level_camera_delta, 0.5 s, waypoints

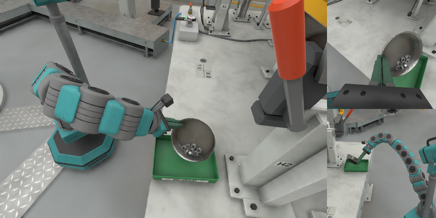R 71 453 328, 64 65 41, 43 14 -89, 2. Camera 579, 3 75 66, 100 -4 0

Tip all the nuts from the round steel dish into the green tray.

R496506494518501488498
